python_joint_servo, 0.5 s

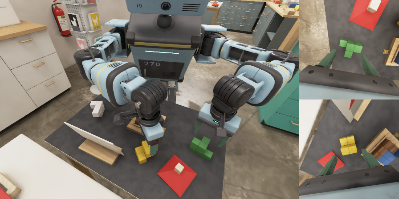R joints 126 6 -86 64 90 -95 119, 600 -14 93, 0 0 -100, -87 -49 0, 77. L joints 130 39 -91 94 -85 92 25, 556 200 97, 0 0 -100, -51 -86 0, 77. Torso joints 306. Base. Camera 864 14 523, -75 -7 -66, -12 99 2
right.servo_j([2.198, 0.108, -1.502, 1.123, 1.579, -1.658, 2.074])
right.gripper.move(0.077)
left.servo_j([2.270, 0.675, -1.594, 1.645, -1.481, 1.609, 0.437])
left.gripper.move(0.077)
torso.move(0.306)
base.move(0.000, 0.000, 0.000)

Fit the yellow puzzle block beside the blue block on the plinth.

right.servo_j([2.202, 0.119, -1.539, 1.140, 1.595, -1.622, 2.079])
left.servo_j([2.277, 0.675, -1.591, 1.646, -1.477, 1.615, 0.440])
torso.move(0.302)
